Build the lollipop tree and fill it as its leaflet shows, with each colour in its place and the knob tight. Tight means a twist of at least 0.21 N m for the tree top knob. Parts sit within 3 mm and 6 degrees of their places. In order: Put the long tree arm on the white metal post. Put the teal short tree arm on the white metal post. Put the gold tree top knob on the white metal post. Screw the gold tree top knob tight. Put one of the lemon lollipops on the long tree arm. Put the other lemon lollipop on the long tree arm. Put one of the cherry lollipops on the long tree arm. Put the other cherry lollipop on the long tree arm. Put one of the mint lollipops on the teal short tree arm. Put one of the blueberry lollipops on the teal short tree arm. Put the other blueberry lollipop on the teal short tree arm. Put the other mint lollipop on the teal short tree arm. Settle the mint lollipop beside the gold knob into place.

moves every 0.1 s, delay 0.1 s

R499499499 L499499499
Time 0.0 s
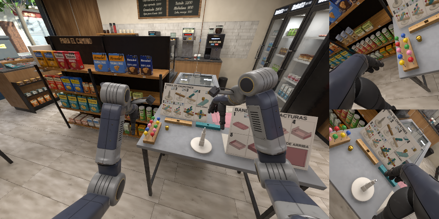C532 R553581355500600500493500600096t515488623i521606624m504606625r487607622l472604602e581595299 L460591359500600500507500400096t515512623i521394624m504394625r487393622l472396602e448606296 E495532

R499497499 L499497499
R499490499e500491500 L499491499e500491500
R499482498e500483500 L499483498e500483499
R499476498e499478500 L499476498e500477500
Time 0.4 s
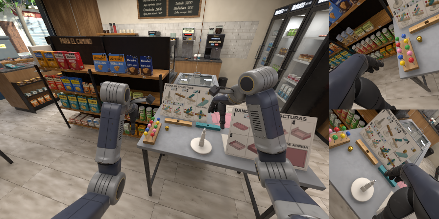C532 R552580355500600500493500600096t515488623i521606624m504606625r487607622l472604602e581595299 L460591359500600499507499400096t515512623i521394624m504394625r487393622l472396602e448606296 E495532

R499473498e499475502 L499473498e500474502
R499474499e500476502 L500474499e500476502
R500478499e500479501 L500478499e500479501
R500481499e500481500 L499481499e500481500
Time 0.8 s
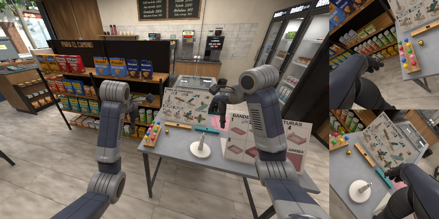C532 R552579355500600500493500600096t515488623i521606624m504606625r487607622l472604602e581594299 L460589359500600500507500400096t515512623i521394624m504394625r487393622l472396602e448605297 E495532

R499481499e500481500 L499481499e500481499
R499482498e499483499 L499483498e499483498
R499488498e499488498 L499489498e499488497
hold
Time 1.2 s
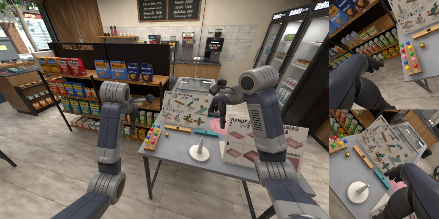C532 R553580354500600500493500600096t515488623i521606624m504606625r487607622l472604602e581595299 L460590358500600500507500400096t515512623i521394624m504394625r487393622l472396602e448606297 E495532

L499499499
hold
hold
hold
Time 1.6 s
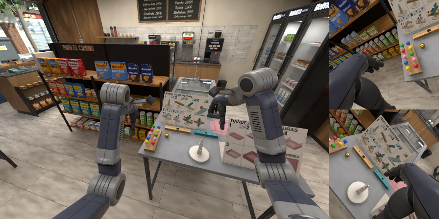C532 R552581355500600500493500600096t515488623i521606624m504606625r487607622l472604602e581595298 L460591359500600499507499400096t515512623i521394624m504394625r487393622l472396602e448606296 E495532

B502501499
B507504494
B514508486
B523512478
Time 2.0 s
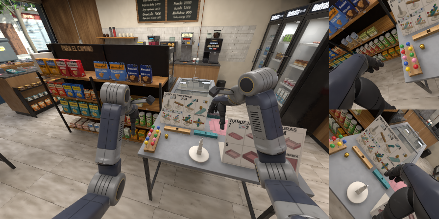C532 R552580355500600500493500600096t515488623i521606624m504606625r487607622l472604602e581595300 L460591359500600500507500400096t515512623i521394624m504394625r487393622l472396602e447606296 E495532

B531516472
B537520466
B542523461
B547525456
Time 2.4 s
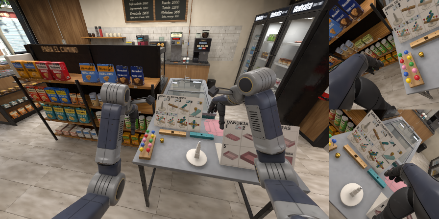C532 R552581355500600500493500600096t515488623i521606624m504606625r487607622l472604602e581595298 L460591359500600499507499400096t515512623i521394624m504394625r487393622l472396602e448606294 E495532

B551526453
B553527451
B553527451
B552527452
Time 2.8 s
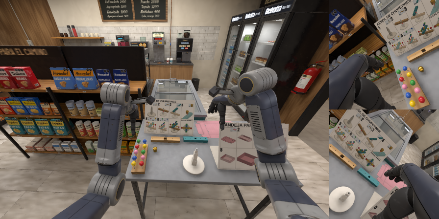C532 R553581355500600500493500600096t515488623i521606624m504606625r487607622l472604602e582595298 L460591359500600499507500400096t515512623i521394624m504394625r487393622l472396602e448606293 E495532

B550526454
B547524457
B542522461
B536519466
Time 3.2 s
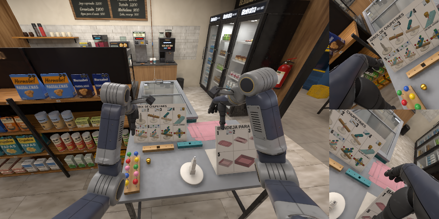C532 R553581354500600500493500600096t515488623i521606624m504606625r487607622l472604602e582595297 L460591358500600499507499400096t515512623i521394624m504394625r487393622l472396602e449606293 E495532

B530516472
B522512480
B514508487
hold
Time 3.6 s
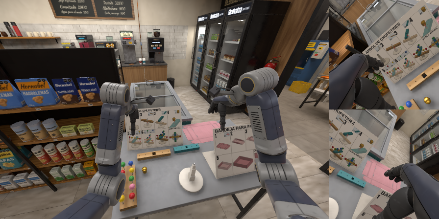C532 R553581354500600500493500600096t515488623i521606624m504606625r487607622l472604602e582595297 L460591358500600499507499400096t515512623i521394624m504394625r487393622l472396602e449606294 E495532

hold
hold
hold
hold
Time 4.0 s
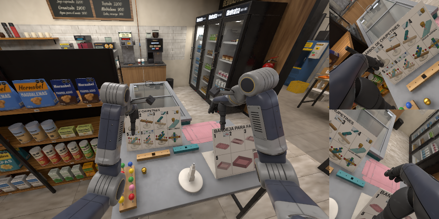C532 R553580354500600500493500600096t515488623i521606624m504606625r487607622l472604602e581595299 L460591358500600500507500400096t515512623i521394624m504394625r487393622l472396602e448606297 E495532

hold
hold
hold
hold
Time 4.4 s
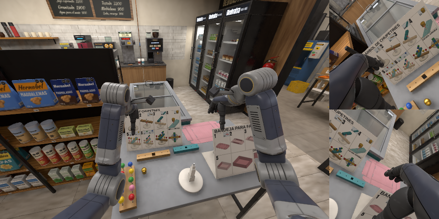C532 R552581354500600500493500600096t515488623i521606624m504606625r487607622l472604602e581595298 L460591358500600499507499400096t515512623i521394624m504394625r487393622l472396602e448606296 E495532

hold
E500501
E504516
E510543
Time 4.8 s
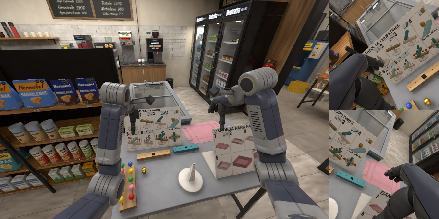C532 R553581355500600500494500600096t515488623i521606624m504606625r487607622l472604602e581595299 L460591359500600500507500400096t515512623i521394624m504394625r487393622l472396602e448606296 E495532

E516568
E517576
E514560
hold
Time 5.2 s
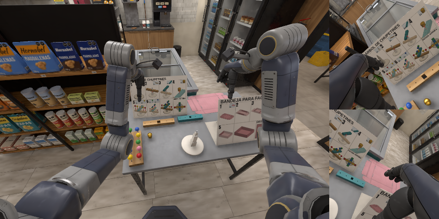C548 R560574353500600500499500600096t515488623i521606624m504606625r487607622l472604602e586588296 L468584363500600499501499400096t515512623i521394624m504394625r487393622l472396602e452599301 E499547

hold
hold
hold
hold
hold
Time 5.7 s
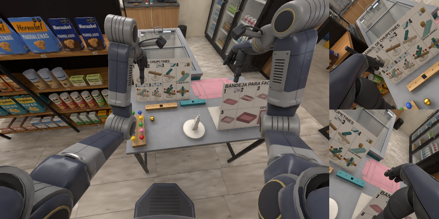C552 R563572353500600500501500600096t515488623i521606624m504606625r487607622l472604602e587586295 L471583364500600499499499400096t515512623i521394624m504394625r487393622l472396602e454597303 E500552

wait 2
Ri501500500r500489501l500498501
Ri502500500m501500500r500458494l502476507
Ri502500500m502500500r502437467l506446496
Rr503450448l507440468
Rl505462455
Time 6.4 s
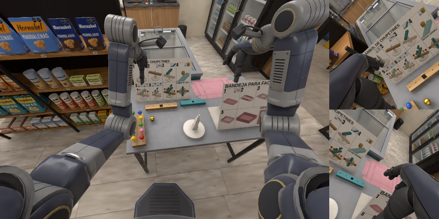C552 R563572353500600500501500600096t515488623i523605624m505606625r489549602l476561605e587586295 L471583364500600499499499400096t515512623i521394624m504394625r487393622l472396602e454597303 E500552

Rl501489465
Rl500500486
Rt500501500i500498501m500499500r500501495l500501494
R496504500t500509501i500488501m500491500e502501498 L494502495500501500500
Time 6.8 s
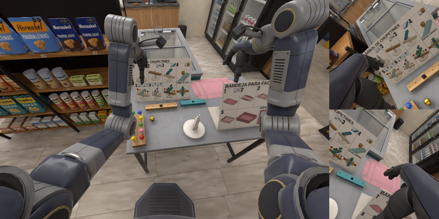C552 R563572353500600500501500600096t515488623i523605624m506606625r490539570l478538562e587586295 L471583364500600499499499400096t515512623i521394624m504394625r487393622l472396602e454597303 E500552

R490510502500500501500t500511501i500486501m500488500e503504496 L487505490500502500500
R486515505500499502500t500515501i501489500m500488500e505505494 L480508486500503500500
R483518507500499503500t500513500i501490499m500488500e505505493 L477510483500505500500e494515491
R482519507500499503500t500506500i500496500m500489500e500508495 L476510482500505500500e518514486
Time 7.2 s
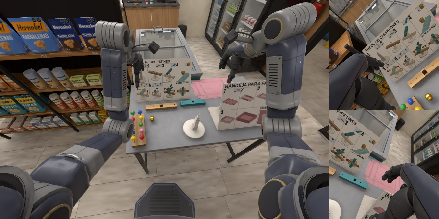C552 R558578355497600499500501600071t515504624i524589625m506591625r490540566l479539560e589588292 L464586359500600500494500400096t515512623i521394624m504394625r487393622l472396602e451602300 E500552

R480523508500499503500t500506500i500495500m501495500e493514497 L473512480500505500500e540510482
R476530511500499504500t500502500i500499500m501500500 L467516476500506500500e545505481
R473535512500499505500t500510500i500495500m500498500r500500499l500501499 L462520472500507500500e539499485
R469537512500498505500t500502500i500499500m500498500 L460522470499508501500e533493490
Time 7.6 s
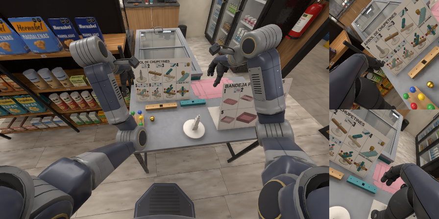C552 R549589360492600499499501600061t515509624i524585625m507586625r490540566l478539560e586593291 L452592351501600500486501401096t515512623i521394624m504394625r487393622l472396602e463605294 E500552

R467538513500499504500t500509499i500495500m500493499r500500498l501500498 L459522470499508501500e529484497
R467537514501499504500t500497500i500501500m500499500r500500501l501500501 L458520470500508501500e526473505
R469537514501498505500i500501500r500500501e478521495 L459519470499508501500e519465514
R469537514500499505500l500500501 L460518471499509501500e507460521
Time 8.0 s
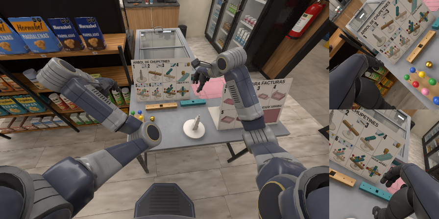C552 R534608367485599498496501600055t515512624i524583625m506582625r490540566l479539559e577605289 L432602337500600500473500404096t515512623i521394624m504394625r487393622l472396602e478595294 E500552

R469537513500499505500 L459518471499509501500e495457526
R469537513501499505500 L458519470499508500500e483458529
R470538514501499505500 L458520470500508500500e471461529
R471537515500499505500 L458520471500509501500e462467526
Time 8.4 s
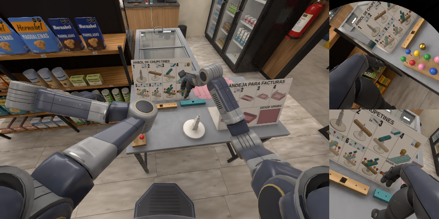C552 R522623373478598498495501600058t515510624i524583625m506583625r490540566l479539560e571609288 L416609326501600499463500407096t515512623i521394624m504394625r487393622l472396602e475581303 E500552

R471536515500498505500 L459519471500509501500e454473522
R470537514501498505500 L459519469500508501500e448480517
R470537513501499505500 L460519469500508501500e447485512
R469535514500499505500 L462517471500508501500e448491506
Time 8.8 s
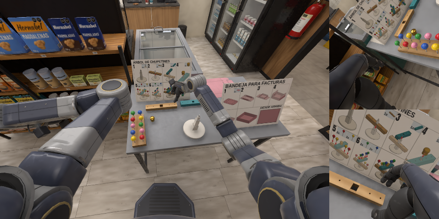C552 R509639380471596497492501600058t515510624i524583625m506583625r490540566l479539560e564612289 L398618314500600500452500412096t515512623i521394624m504394625r487393622l472396602e455569313 E500552

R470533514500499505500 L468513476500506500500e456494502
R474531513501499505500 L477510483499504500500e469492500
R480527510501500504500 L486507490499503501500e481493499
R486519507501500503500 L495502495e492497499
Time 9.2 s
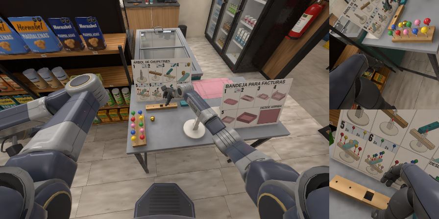C552 R495656386465593495490501599058t515510624i524583625m506583625r490540566l479539560e554610293 L385625305500600499444500417096t515512623i521394624m504394625r487393622l472396602e434565315 E500552

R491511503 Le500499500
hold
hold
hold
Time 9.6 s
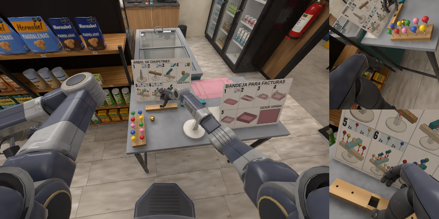C552 R492659387464593496489500599058t515510624i524583625m506583625r490540566l479539560e552609293 L385625305500600499444499417096t515512623i521394624m504394625r487393622l472396602e433564315 E500552

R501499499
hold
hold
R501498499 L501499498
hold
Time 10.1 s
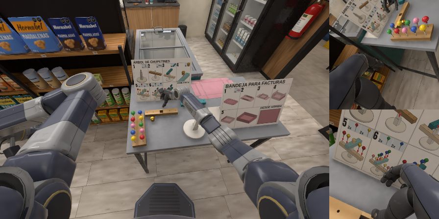C552 R492659387463593496490500599058t515510624i524583625m506583625r490540566l479539560e552610293 L385625305500600499444499417096t515512623i521394624m504394625r487393622l472396602e434565315 E500552

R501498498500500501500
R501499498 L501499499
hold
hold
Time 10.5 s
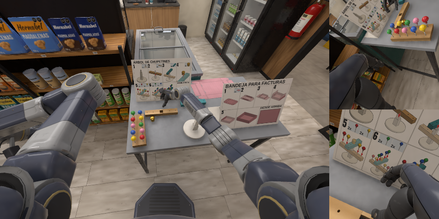C552 R492659387463593496490500599058t515510624i524583625m506583625r490540566l479539560e552610293 L385625305500600499444499417096t515512623i521394624m504394625r487393622l472396602e434565315 E500552

R501500492
R502500484
R502502476500501500500
R502503472
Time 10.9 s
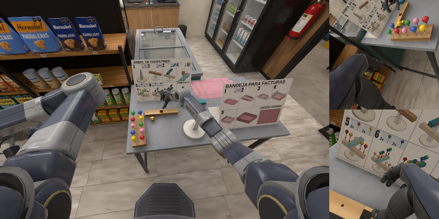C552 R493659383463593496490500599058t515510624i524583625m506583625r490540566l479539560e553612291 L385625305500600499444499417096t515512623i521394624m504394625r487393622l472396602e434565314 E500552

R501503475500501500500
R501502482500501500500
R501501490
R501500496
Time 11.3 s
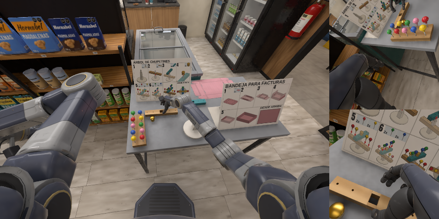C552 R493660374463593497492500600058t515510624i524583625m506583625r490540566l479539560e556619283 L385625305500600499444499417096t515512623i521394624m504394625r487393622l472396602e434565315 E500552

hold
hold
R501505498
R501511498
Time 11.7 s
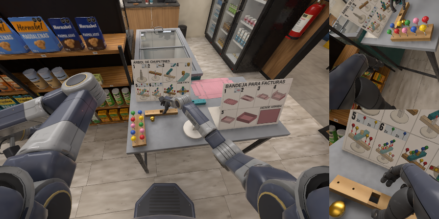C552 R493660374463593497491500600058t515510624i524583625m506583625r490540566l479539560e556619282 L385625305500600499444499417096t515512623i521394624m504394625r487393622l472396602e434565315 E500552

R501515498
R500516499
R501516499
R502513499
